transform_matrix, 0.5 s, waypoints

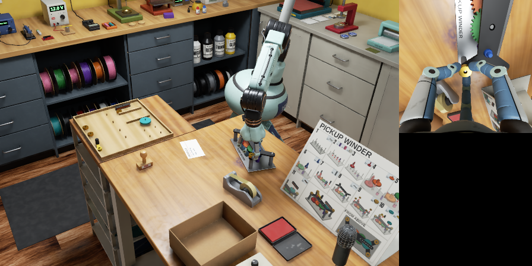R 112 -614 882, 2 7 -100, 97 23 4, 20, tips 0 -18 147, 16 6 145, -14 11 146. Base. Camera 527 -1807 1824, -40 73 -56, 88 48 1
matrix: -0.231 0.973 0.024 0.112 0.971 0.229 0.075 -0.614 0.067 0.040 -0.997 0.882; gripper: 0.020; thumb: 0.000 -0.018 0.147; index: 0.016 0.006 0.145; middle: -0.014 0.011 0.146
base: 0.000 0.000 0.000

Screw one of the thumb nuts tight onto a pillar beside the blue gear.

matrix: -0.043 0.999 0.024 0.113 0.996 0.041 0.077 -0.613 0.076 0.027 -0.997 0.882; gripper: 0.005; thumb: 0.000 -0.003 0.139; index: -0.003 0.007 0.137; middle: -0.002 -0.011 0.134
